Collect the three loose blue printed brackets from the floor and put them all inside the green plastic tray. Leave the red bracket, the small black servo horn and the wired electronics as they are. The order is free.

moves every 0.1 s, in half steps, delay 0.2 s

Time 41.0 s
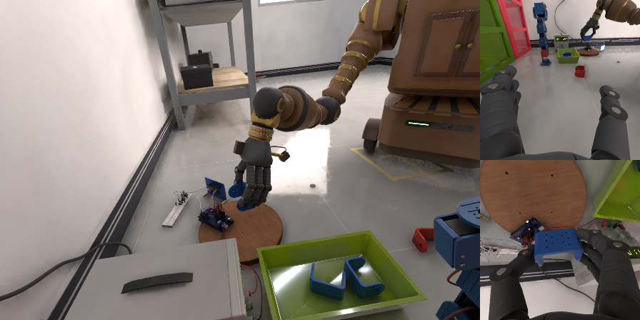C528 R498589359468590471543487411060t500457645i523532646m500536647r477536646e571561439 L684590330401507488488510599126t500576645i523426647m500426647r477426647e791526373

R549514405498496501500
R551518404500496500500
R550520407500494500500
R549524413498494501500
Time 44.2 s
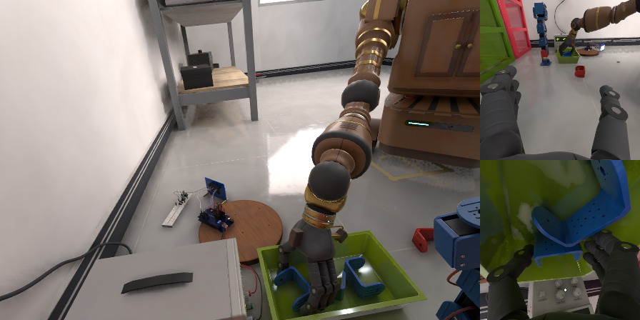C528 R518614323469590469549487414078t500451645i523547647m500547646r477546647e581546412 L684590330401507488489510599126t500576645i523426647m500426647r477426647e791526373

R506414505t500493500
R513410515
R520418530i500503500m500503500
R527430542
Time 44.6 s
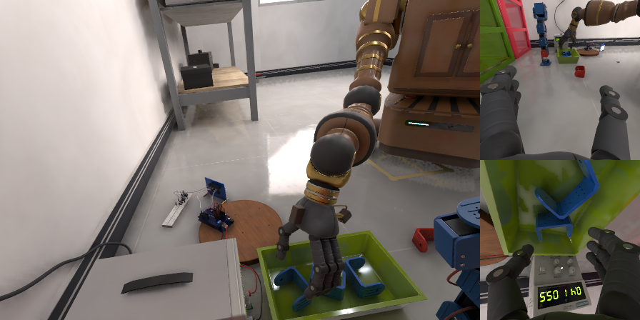C528 R520596325469590468550487414090t500445645i523553647m500553646r477554647e585551414 L683590330401507488489510599126t500576645i523426647m500426647r477426647e791526373

R533434548
R532442546
R525454536
R514472524
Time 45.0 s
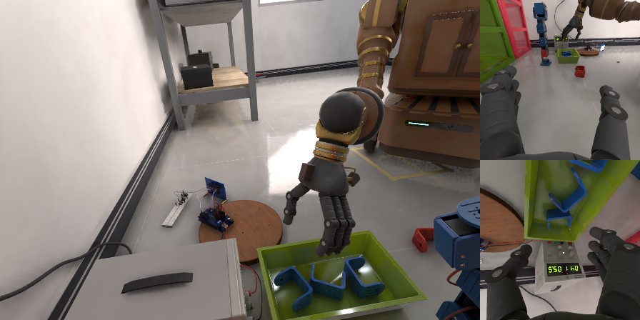C528 R528582335469589468550487414092t500444645i523554647m500554647r477554647e592559419 L684590330401507487488510599126t500576645i523426647m500426647r477426647e791526373

R504488512 L497500499
R498498504
hold
L500498500
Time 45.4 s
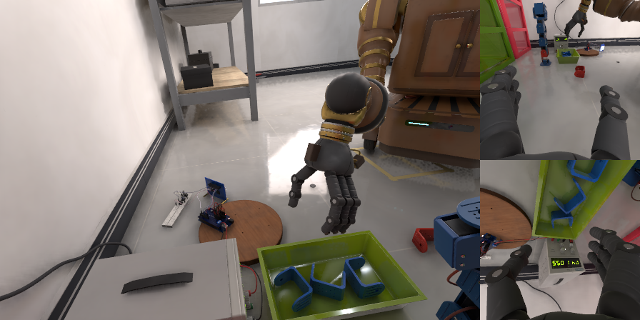C528 R528580337469590468549487414092t500444645i523554647m500554647r477554647e593560420 L684590330401507488489510599126t500576645i523426647m500426647r477426647e791526373

hold
hold
hold
R502498499
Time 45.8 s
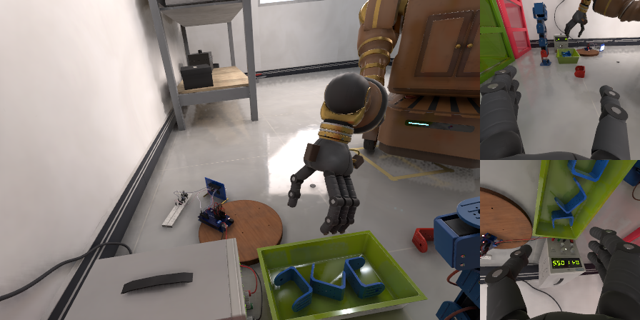C528 R528580337469590469549487414092t500444645i523554647m500554647r477554647e593560420 L683590330401507488489510599126t500576645i523426647m500426647r477426647e791526373

R500498500
R500498500 L500500500
hold
hold
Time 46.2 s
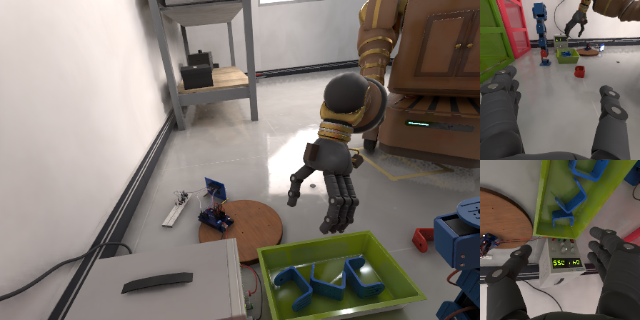C528 R528580338469590469549487414092t500444645i523554647m500554647r477554647e593560420 L683590330401507488489510599126t500576645i523426647m500426647r477426647e791526373

R502500496
hold
hold
hold
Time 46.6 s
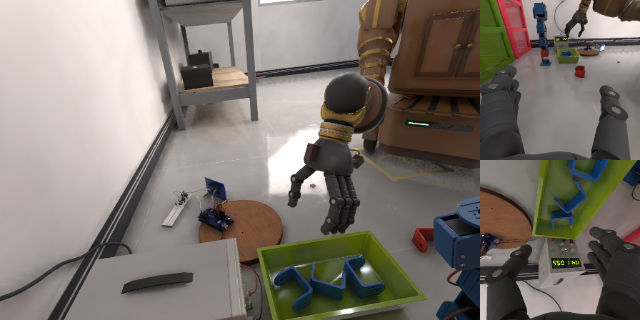C528 R528580337469590469549487414092t500444645i523554647m500554647r477554647e593560420 L683590330401507488488510599126t500576645i523426647m500426647r477426647e791526373

hold
R498500504
hold
hold
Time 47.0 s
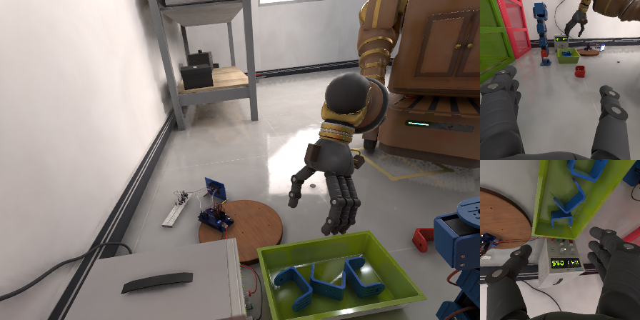C528 R528580337469590469549487414092t500444645i523554647m500554647r477554647e593560420 L683590330401507488489510599126t500576645i523426647m500426647r477426647e791526373

hold
R500498500
hold
hold
hold
hold
hold
hold
L503498501
hold
R500500500 L500500500
R498500501 L497500499
hold
R498500501
hold
L500498500
R502498499
hold
hold
hold
hold
hold
L500500500
hold
hold
hold
R500498500
hold
hold
hold
hold
hold
hold
hold
R500500500
hold
hold
hold
hold
hold
hold
hold
hold
hold
hold
hold
hold
hold
hold
hold
R500498500 L500500500
L500500500
L497498499
hold
hold
hold
hold
L503500501
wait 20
R500500500 L500500500
R502500499
hold
hold
R500498500
hold
hold
R498500501
hold
hold
hold
hold
hold
hold
hold
hold
hold
hold
hold
hold
hold
hold
L500498500
R500500500
R498498501
hold
hold
L500500500
hold
R502500499 L503500501
R502500499
hold
L500498500
hold
hold
hold
hold
hold
hold
hold
hold
hold
hold
R500498500
L500500500
R502500499
hold
R500500500
hold
hold
hold
R499498503
done
